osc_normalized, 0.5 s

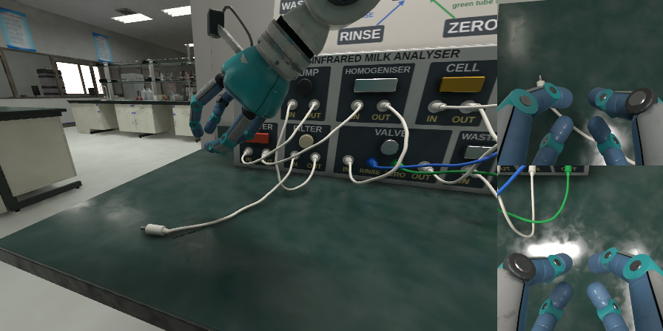R 449 -368 225, 57 0 -82, -57 -71 -40, 22, tips 0 -18 123, 18 0 123, 0 18 123, -18 0 123. L 426 176 142, 6 71 -70, 75 43 50, 22, tips 0 18 123, 17 0 123, 0 -17 123, -18 0 123. Base. Head 19 19. Camera 166 30 197, 89 31 -33, 33 -95 0

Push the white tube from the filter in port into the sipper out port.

[0.000, 0.000, 0.000, 0.000, 0.000, 0.000, 0.64, 0.000, 0.000, 0.000, 0.000, 0.000, 0.000, 0.000, 0.000, 0.000, 0.000, 0.000, 0.000, -0.235, 0.225, -0.363, -0.004, -0.004, 0.451, 0.65, 0.000, 0.000, 0.000, 0.000, 0.000, 0.000, 0.000, 0.000, 0.000, 0.000, 0.000, 0.000, 0.000, 0.000, 0.000, 0.000, 0.000]
